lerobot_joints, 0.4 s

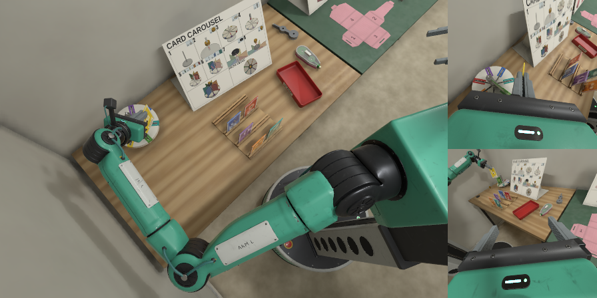R joints -14 39 35 125 -69 85 -48, 400 -342 1037, 35 87 -35, 92 -39 -5, 110. L joints -26 64 43 89 -73 73 -56, 484 653 1006, 62 -45 -64, -59 -81 0, 2. Torso joints 655. Base. Camera 45 525 1767, 31 -10 -95, -32 -95 0
{"right_j1.pos": -14.0, "right_j2.pos": 38.8, "right_j3.pos": 34.6, "right_j4.pos": 125.4, "right_j5.pos": -68.9, "right_j6.pos": 84.5, "right_j7.pos": -47.8, "right_grip.pos": 100, "left_j1.pos": -25.5, "left_j2.pos": 64.3, "left_j3.pos": 42.6, "left_j4.pos": 89.4, "left_j5.pos": -72.9, "left_j6.pos": 72.9, "left_j7.pos": -55.6, "left_grip.pos": 2, "t1.pos": 654.6, "forward.pos": 0.0, "left.pos": 0.0, "turn_left.pos": 0.0}

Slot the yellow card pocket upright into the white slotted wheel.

{"right_j1.pos": -14.1, "right_j2.pos": 38.8, "right_j3.pos": 34.6, "right_j4.pos": 125.4, "right_j5.pos": -68.9, "right_j6.pos": 84.5, "right_j7.pos": -47.8, "right_grip.pos": 100, "left_j1.pos": -19.3, "left_j2.pos": 69.0, "left_j3.pos": 34.4, "left_j4.pos": 71.9, "left_j5.pos": -68.8, "left_j6.pos": 70.5, "left_j7.pos": -64.0, "left_grip.pos": 0, "t1.pos": 654.8, "forward.pos": 0.0, "left.pos": 0.0, "turn_left.pos": 0.0}
